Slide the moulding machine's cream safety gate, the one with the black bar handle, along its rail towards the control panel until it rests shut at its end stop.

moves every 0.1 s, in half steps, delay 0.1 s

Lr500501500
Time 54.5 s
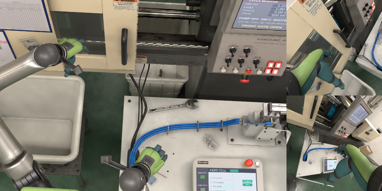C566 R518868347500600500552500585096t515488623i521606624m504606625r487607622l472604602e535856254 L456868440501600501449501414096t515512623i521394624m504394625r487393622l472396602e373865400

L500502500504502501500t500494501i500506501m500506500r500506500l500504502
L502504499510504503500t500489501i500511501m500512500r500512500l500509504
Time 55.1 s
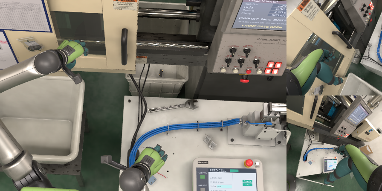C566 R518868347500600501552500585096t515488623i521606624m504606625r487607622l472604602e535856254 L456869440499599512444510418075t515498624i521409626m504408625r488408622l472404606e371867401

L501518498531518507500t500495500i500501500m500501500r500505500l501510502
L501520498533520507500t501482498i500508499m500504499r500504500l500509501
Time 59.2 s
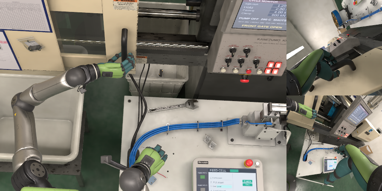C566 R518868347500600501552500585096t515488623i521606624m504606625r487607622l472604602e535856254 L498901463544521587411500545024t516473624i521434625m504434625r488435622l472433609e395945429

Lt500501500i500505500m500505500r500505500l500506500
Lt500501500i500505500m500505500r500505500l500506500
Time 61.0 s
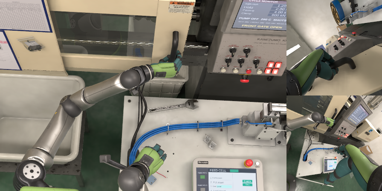C566 R518868347500600500552500585096t515488623i521606624m504606625r487607622l472604602e535856254 L550901465539521590408500540000t516463622i519453622m504455620r488449622l473444609e447943426

L605498479500496500500
L591498479502498499500
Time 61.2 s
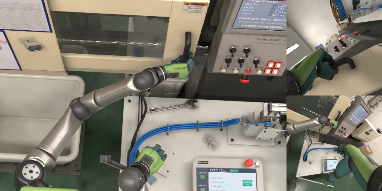C566 R518868347500600500552500585096t515488623i521606624m504606625r487607622l472604602e535856254 L558901465537521590407500538000t516463622i519453622m504455620r488449622l473444609e457940422

L572498480502498499500t504470485
R503500497 L557498481
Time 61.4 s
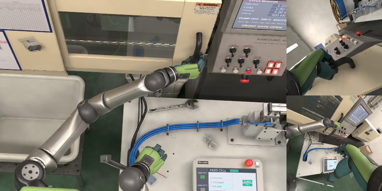C566 R518868347500600500552500585096t515488623i521606624m504606625r487607622l472604602e535856254 L570901464536521591407500536000t515462622i519452622m504455620r488449622l473444609e464937418

L545498481
L538498482i500513494
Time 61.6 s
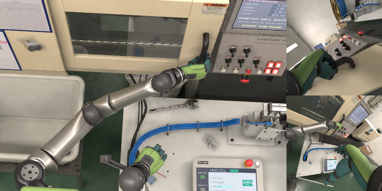C566 R518868347500600500552500585096t515488623i521606624m504606625r487607622l472604602e535856254 L575901464535521591407500536000t515462622i519452622m504455620r488449622l473444609e468935416

L534498482t504470484i500511494
L538498483
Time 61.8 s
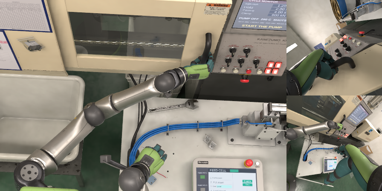C566 R518868347500600500552500585096t515488623i521606624m504606625r487607622l472604602e535856254 L577901464535521591407500535000t516463622i520453622m504455620r488449622l473444609e470934415

R507502498 L538500483i497508496
L536500481i496504498
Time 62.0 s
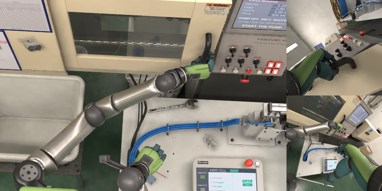C566 R517868347500600500552500585096t515488623i521606624m504606625r487607622l472604602e536856254 L578900464535520591407500536000t517465622i524456620m504455620r488449622l473444609e471933414

L532500476t504467484i497505497
Li500508495
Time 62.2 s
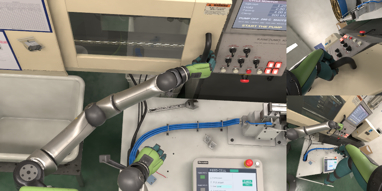C566 R517868347500600500552500585096t515488623i521606624m504606625r487607622l472604602e535856254 L579901465535521591407500536000t516465622i520455621m504455620r488449622l473444609e471932414

R509502498 Lt504466484i500508496
Li501507496
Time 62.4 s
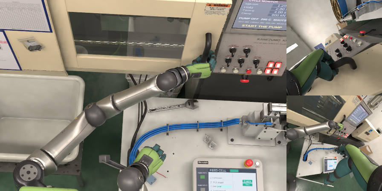C566 R517868347500600500552500585096t515488623i521606624m504606625r487607622l472604602e535856254 L579901465536520591407500536000t516466622i518456620m504455620r488449622l473444609e471932414

hold
L530500473i498505497
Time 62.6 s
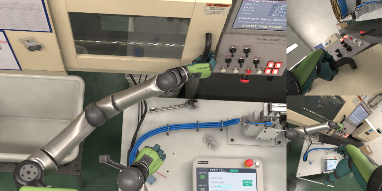C566 R517868347500600500552500585096t515488623i521606624m504606625r487607622l472604602e535856254 L579901465536520591407500537000t516466622i522457620m504455620r488449622l473444609e471932414

Li497503498
hold
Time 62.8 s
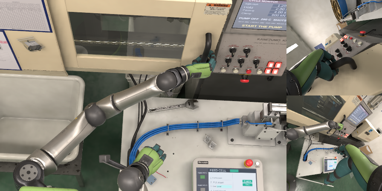C566 R517868347500600500552500585096t515488623i521606624m504606625r487607622l472604602e535856254 L579901465536520591407500537000t516466622i523458620m504455620r488449622l473444609e471932414

Li498505497
Li499507496
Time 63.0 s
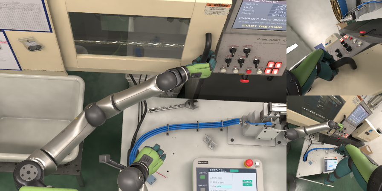C566 R517868347500600500552500585096t515488623i521606624m504606625r487607622l472604602e535856254 L579901465536520591407500537000t516466622i521456620m504455620r488449622l473444609e471932414

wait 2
L524500473i499506497m500500501
L516500473t502476491i500497501m500492503r499493501l499495501
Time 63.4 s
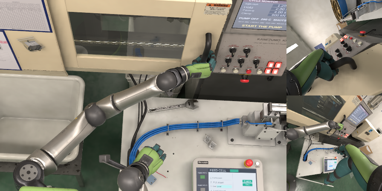C566 R517868347500600500552500585096t515488623i521606624m504606625r487607622l472604602e535856254 L579901465536520591407500537000t516466622i520456620m504455620r488449622l473444609e471932414

L511500474t500501501i501484504m500478505r499482501l499483502
R505500495 L507500475t500521503i501466505m500468504r500472500l499477501
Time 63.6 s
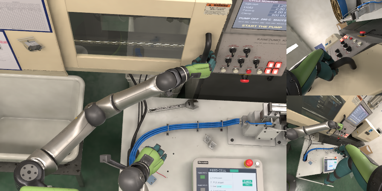C566 R518868347500600500552500585096t515488623i521606624m504606625r487607622l472604602e535856254 L579901465536520591407500537000t515466622i519454621m504450622r487445622l472440609e470933414

L503498476t501524502i501471504r501480499
L494498484t501518500i501478501m500483500l501487499
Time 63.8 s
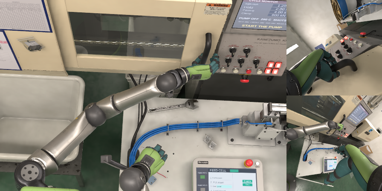C566 R518868347500600500552500585096t515488623i521606624m504606625r487607622l472604602e535856254 L579901463537521591407500538025t514476624i520439625m504434625r487432623l471428611e470933414

R500500500 L488500499t501510499r500493499l501493499
L489502503t500494500i500503500m500503500r500501500l501502499
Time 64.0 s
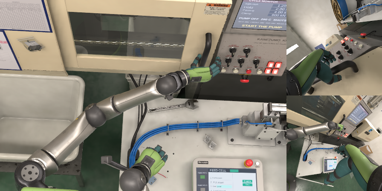C566 R518868346500600501552500585096t515488623i521606624m504606625r487607622l472604602e535856254 L579901461536520591407500537057t515492625i521420626m504419625r488422622l472417610e470934414

L491502495t500496500i500501500m500501500r500497500l500500499
R500500500 L489500487t500502500i500494500m500494500r500493500l500494500
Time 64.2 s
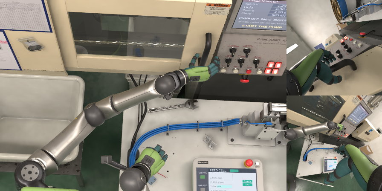C566 R518868347500600501552500585096t515488623i521606624m504606625r487607622l472604602e536856254 L578901462535520591407500536058t515492624i521419626m504419625r487420622l473417609e469934415

L487500478t500509500i500488500m500488500r500488500l500489499
L484500467t500508500
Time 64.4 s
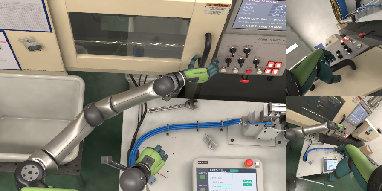C566 R518868347500600501552500585096t515488623i521606624m504606625r487607622l472604602e536856254 L576901460535520591407500536060t515491624i521416626m504416625r487415622l472412609e469936415

L481500449
L476502435
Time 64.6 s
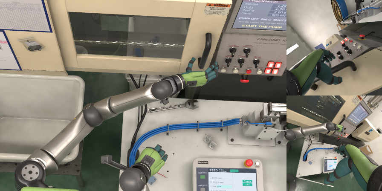C566 R518868347500600501552500585096t515488623i521606624m504606625r487607622l472604602e536856254 L575901457535520591407500536070t515495625i521411626m504410625r487410622l473408608e468937416

R498500499 L472502428
L474502430
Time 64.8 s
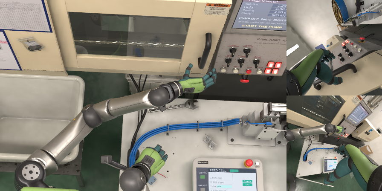C566 R518868347499600501552500585096t515488623i521606624m504606625r487607622l472604602e536856254 L571901448535520591407500536073t515497624i521410626m504409625r487409622l473408608e467940416

L477500440
L484500454
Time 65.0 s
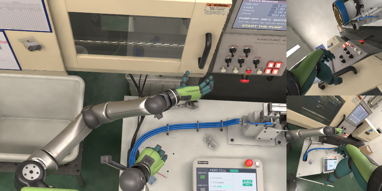C566 R518868347500600501552500585096t515488623i521606624m504606625r487607622l472604602e536856254 L568901441535520591407500536073t515497624i521410626m504409625r487409622l473408608e466942416

L488500468499500502500
L493500479
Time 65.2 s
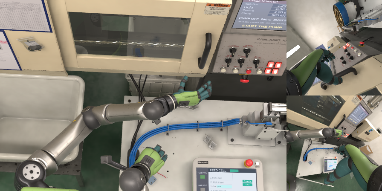C566 R518868347500600501552500585096t515488623i521606624m504606625r487607622l472604602e536856254 L566901436535520591407500536073t515497624i521410626m504409625r487409622l473408608e466944415

L496500491
hold
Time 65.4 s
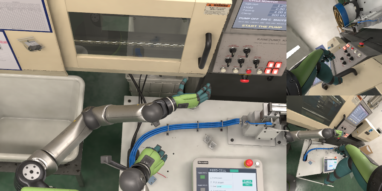C566 R518868347500600501552500585096t515488623i521606624m504606625r487607622l472604602e536856254 L566901434535520591407500536073t515497624i521410626m504409625r487409622l473408608e466944415

hold
hold
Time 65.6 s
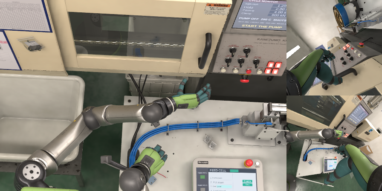C566 R518868347500600501552500585096t515488623i521606624m504606625r487607622l472604602e536856254 L566901434535521591407500536073t515497624i521410626m504409625r487409622l473408608e466944415

hold
hold
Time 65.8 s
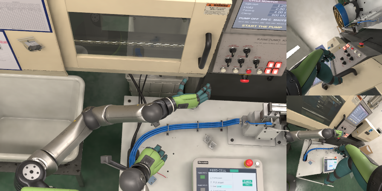C566 R518868347500600501552500585096t515488623i521606624m504606625r487607622l472604602e536856254 L566901434535521591407500536073t515497624i521410626m504409625r487409622l473408608e466944415

hold
hold
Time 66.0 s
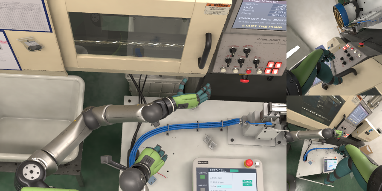C566 R518868347500600501552500585096t515488623i521606624m504606625r487607622l472604602e536856254 L566901434535521591407500536073t515497624i521410626m504409625r487409622l473408608e466944415

hold
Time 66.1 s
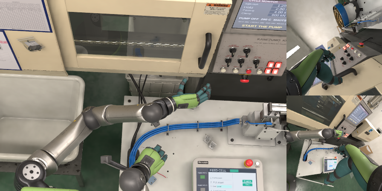C566 R518868347500600501552500585096t515488623i521606624m504606625r487607622l472604602e536856254 L566901434535521591407500536073t515497624i521410626m504409625r487409622l473408608e466944415

hold
hold
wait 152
done
